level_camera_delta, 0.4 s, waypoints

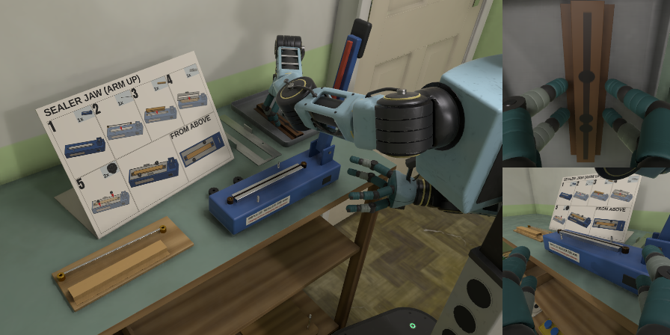R 260 665 804, -98 2 18, 18 -1 98, 112, tips 19 -66 131, 19 66 131, -19 66 131, -19 -66 131. L 120 731 1185, 0 100 0, -83 0 -56, 37, tips 18 27 130, 19 -27 131, -19 -26 131, -19 27 131. Base. Camera 757, 2 62 79, 100 -4 0

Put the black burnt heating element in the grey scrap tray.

R500500500500500500500t500500500i500500500m500500500r500500500 L500480500500500500501t500500501i500501500m500501500r500500500 B500500500
